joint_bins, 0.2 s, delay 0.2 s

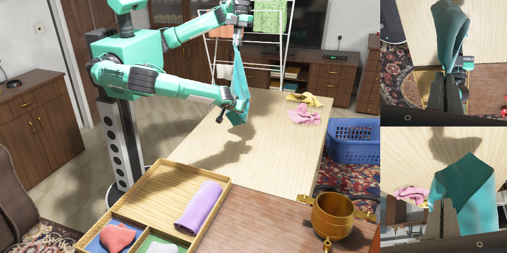R joints 103 26 -121 92 -34 26 -60, 635 25 993, 7 74 -67, -100 8 -1, 2. L joints 111 26 -79 79 -64 104 -43, 598 84 1301, -6 -20 -98, 97 -26 -1, 2. Torso joints 662. Base. Camera 1060 -1191 1668, -43 75 -51, 88 46 -7

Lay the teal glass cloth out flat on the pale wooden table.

131 119 129 114 122 147 115 1 132 130 120 134 137 126 108 1 127 128 128 128
